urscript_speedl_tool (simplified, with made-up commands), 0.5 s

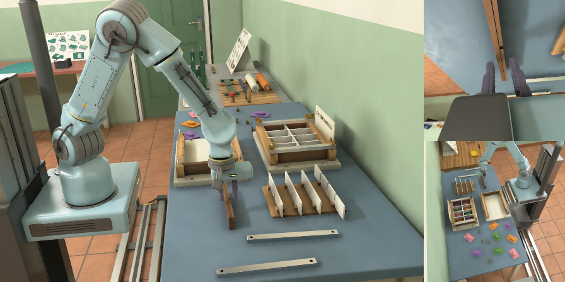R -4 540 899, 0 100 0, 100 0 9, 24. Base. Camera 603, -3 39 92, 100 7 0

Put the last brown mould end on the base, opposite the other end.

speedl(in_tool([0.000, 0.008, 0.057, 0.00, 0.00, 0.02]), a=5)
rq_move(170)
set_base([0.000, 0.000, 0.000])
